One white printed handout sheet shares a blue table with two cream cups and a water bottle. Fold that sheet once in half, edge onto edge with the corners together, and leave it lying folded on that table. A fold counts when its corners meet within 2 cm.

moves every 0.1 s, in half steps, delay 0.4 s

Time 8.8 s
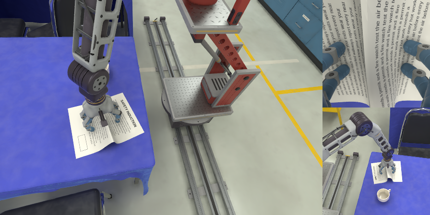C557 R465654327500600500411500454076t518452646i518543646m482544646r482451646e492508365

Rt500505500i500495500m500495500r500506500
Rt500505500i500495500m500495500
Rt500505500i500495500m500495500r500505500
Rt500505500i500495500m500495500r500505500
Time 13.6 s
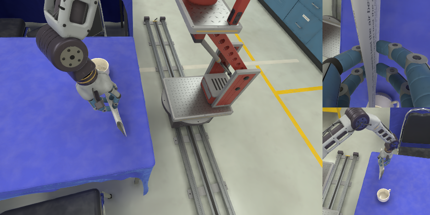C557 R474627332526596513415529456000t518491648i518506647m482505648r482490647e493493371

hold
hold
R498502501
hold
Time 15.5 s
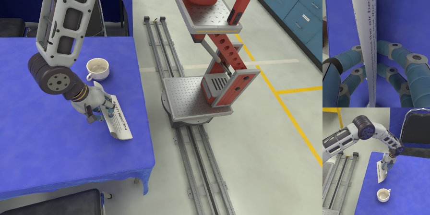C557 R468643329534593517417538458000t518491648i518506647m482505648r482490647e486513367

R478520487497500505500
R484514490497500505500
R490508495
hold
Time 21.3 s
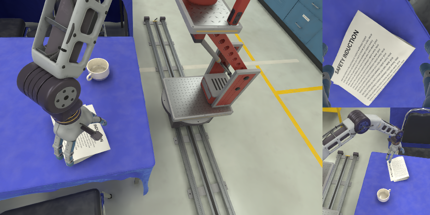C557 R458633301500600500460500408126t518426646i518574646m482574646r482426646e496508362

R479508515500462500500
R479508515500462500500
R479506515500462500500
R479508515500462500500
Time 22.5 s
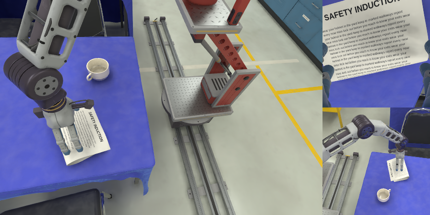C557 R446637310500600500535500406126t518426646i518574646m482574646r482426646e488511366

R500536500500498500500
R497536500498498501500
R493534498498496501500
R492532499500494500500
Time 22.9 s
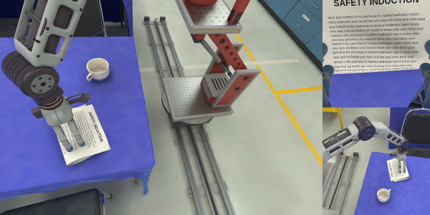C557 R443641312501600500551500414126t518426646i518574646m482574646r482426646e486514367

R493528498500494500500
R493526498500494500500
R493524498500494500500
R492522499500494500500
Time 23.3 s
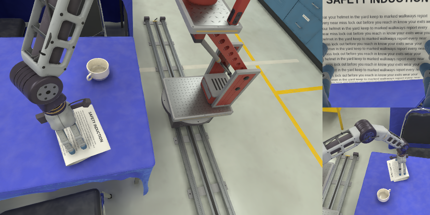C557 R443647312500600500552500415126t518426646i518574646m482574646r482426646e485518366

R496516501
R498514501
R500508500
hold
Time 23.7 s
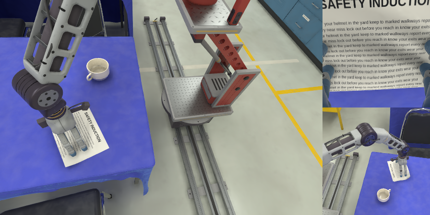C557 R441653312500600500556500417126t518426646i518574646m482574646r482426646e484526366

R500506500
Rt500501500
Rr500500501
R500504500
R499500498t500501501m500500501
R499496498
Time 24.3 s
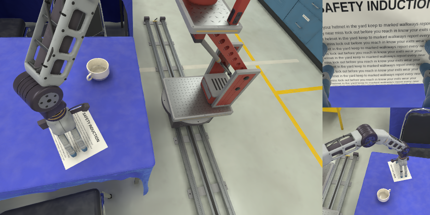C557 R441654312500600500557500418126t518425646i518574646m482574646r482426646e484527366

R496492498
R496486498
R495484497
R496484495
R495486497
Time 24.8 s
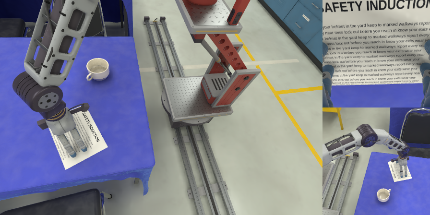C557 R441653311500600500557500418126t518426647i518574646m482574647r482426647e484526366

R495486497
R495486497
R496484495
R495484497
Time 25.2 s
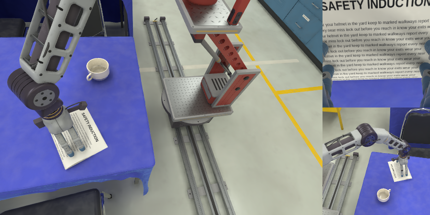C557 R440650311500600500557500418126t518426647i518574646m482574647r482426647e484525366

R496484498
R497484500
R500478500
R500466500
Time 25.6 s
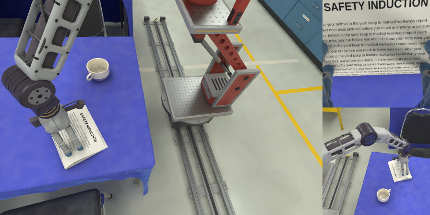C557 R439648310500600500557500418126t518426647i518574646m482574647r482426647e484524366

R502460499500502500500
R508470493500510500500
R514486488500520500500
R518494484500532500500
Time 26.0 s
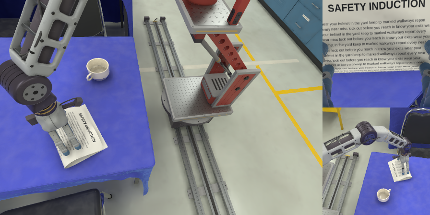C557 R438644310500600500557500418126t518426647i518574646m482574647r482426647e484521367

R521492482500538500500
R523492480500540500500
R524490479500540500500
R523490480500540500500
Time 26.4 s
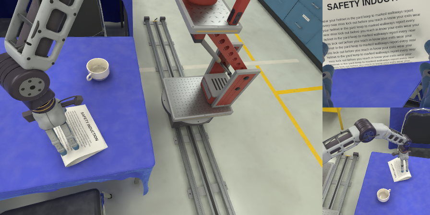C557 R440639308500600500549500413126t518426647i518574646m482574647r482426647e485516367

R523492480500540500500
R523492480500540500500
R524492479499540498500
R524490479499540498500
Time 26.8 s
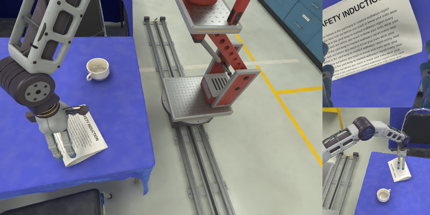C557 R445636304500600500520500402126t518426647i518574646m482574647r482426647e489515364

R523492480500540500500
R523490480500540500500
R523490480500540500500
R523490480500540500500
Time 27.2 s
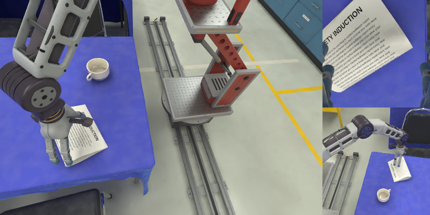C557 R450635300500600500492500400126t518426647i518574646m482574647r482426647e492514363

R524492479500540500500
R523492480499540498500
R523490480499540498500
R523490480500540500500
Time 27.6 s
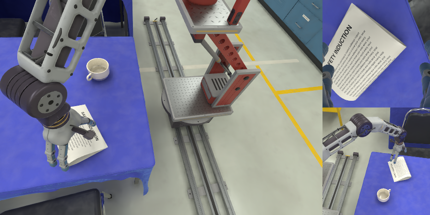C557 R454633297500600500468500405126t518426647i518574646m482574647r482426647e494514361

R524490479500540500500
R523492480500540500500
R521492482500538500500
R520492483500532500500
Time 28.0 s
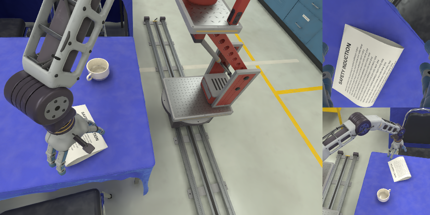C557 R458631293500600500443500418126t518426647i518574646m482574647r482426647e497513360

R515496487500524500500
R508498493
R502500499500504500500
hold
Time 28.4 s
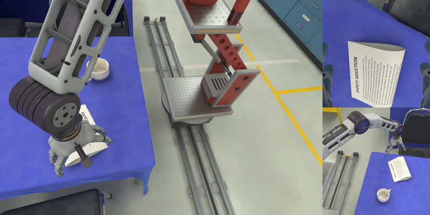C557 R463630289500600500423500436126t518426647i518574646m482574647r482426647e500513358

hold
hold
hold
hold
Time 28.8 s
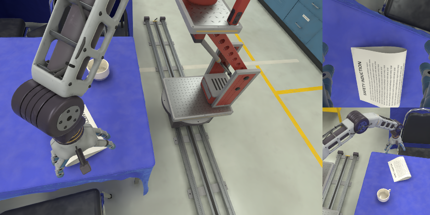C557 R464629288500600500418500443126t518426647i518574646m482574647r482426647e501514357

hold
hold
hold
hold
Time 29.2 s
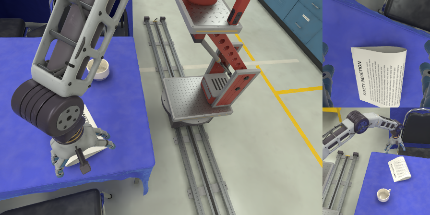C557 R464629288500600500418500443126t518426647i518574646m482574647r482426647e501514357

hold
hold
hold
hold
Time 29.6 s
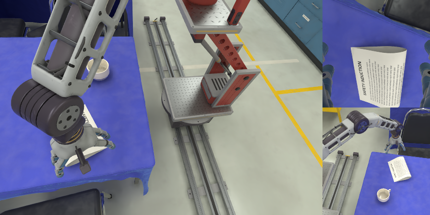C557 R464629288500600500418500443126t518426647i518574646m482574647r482426647e501514357

done
